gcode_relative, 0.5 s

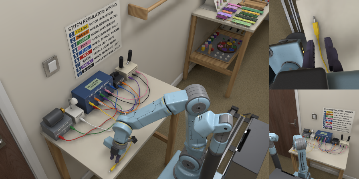R 324 286 906, 1 34 -94, 100 -1 1, 20. Base. Camera -134 749 1939, 44 -59 -67, -80 -59 -1

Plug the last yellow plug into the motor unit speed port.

G91 G1 X-0.2 Y3.5 Z-8.8
